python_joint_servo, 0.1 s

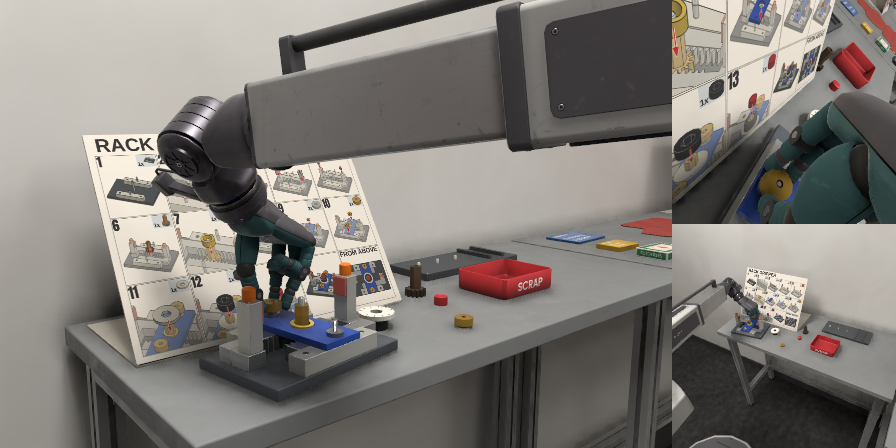R joints -12 83 214 -37 -87 98, 753 30 64, 0 0 -100, 12 -99 0, 17, tips 15 30 122, 25 61 123, 6 62 123, -8 29 64, -17 31 56. Torso joints 713. Camera 165 490 280, 71 -69 -16, -70 -72 -1
arm.servo_j([-0.202, 1.442, 0.214, -0.648, -1.516, 1.718])
arm.gripper.move(0.017)
arm.move_thumb(0.015, 0.030, 0.122)
arm.move_index(0.025, 0.061, 0.123)
arm.move_middle(0.006, 0.062, 0.123)
arm.move_ring(-0.008, 0.029, 0.064)
arm.move_little(-0.017, 0.031, 0.056)
torso.move(0.713)

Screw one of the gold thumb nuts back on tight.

arm.servo_j([-0.198, 1.447, 0.246, -0.603, -1.685, 1.936])
arm.gripper.move(0.002)
arm.move_thumb(0.021, 0.043, 0.117)
arm.move_index(0.022, 0.054, 0.121)
arm.move_middle(0.006, 0.054, 0.120)
arm.move_ring(-0.008, 0.029, 0.063)
arm.move_little(-0.017, 0.031, 0.057)
